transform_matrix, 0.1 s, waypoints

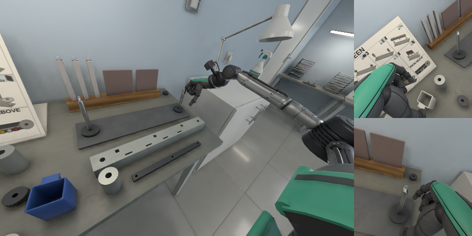R 603 -423 84, 5 37 -93, 99 -15 0, 44, tips 15 6 124, 15 88 125, 6 43 74, -10 40 66, -21 39 60. L 500 221 192, -2 -14 -99, -99 17 -1, 43, tips 15 -7 124, 15 -87 125, 6 -43 74, -10 -41 66, -21 -39 60. Base. Head -35 22. Camera 239 -53 366, 57 -53 -63, -53 -82 21
right matrix: 0.135 0.989 0.054 0.603 0.917 -0.146 0.371 -0.423 0.375 -0.001 -0.927 0.084; gripper: 0.044; thumb: 0.015 0.006 0.124; index: 0.015 0.088 0.125; middle: 0.006 0.043 0.074; ring: -0.010 0.040 0.066; little: -0.021 0.039 0.060
left matrix: -0.168 -0.986 -0.018 0.500 -0.975 0.169 -0.141 0.221 0.142 -0.006 -0.990 0.192; gripper: 0.043; thumb: 0.015 -0.007 0.124; index: 0.015 -0.087 0.125; middle: 0.006 -0.043 0.074; ring: -0.010 -0.041 0.066; little: -0.021 -0.039 0.060
base: 0.000 0.000 0.000
head: -0.610 0.384

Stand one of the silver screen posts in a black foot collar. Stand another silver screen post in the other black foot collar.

right matrix: 0.127 0.991 0.050 0.597 0.920 -0.137 0.368 -0.426 0.371 0.000 -0.929 0.102; thumb: 0.015 0.007 0.124; middle: 0.006 0.043 0.073
left matrix: -0.168 -0.986 -0.018 0.500 -0.975 0.169 -0.141 0.220 0.142 -0.006 -0.990 0.192; thumb: 0.016 -0.007 0.124; little: -0.021 -0.040 0.058
head: -0.605 0.384
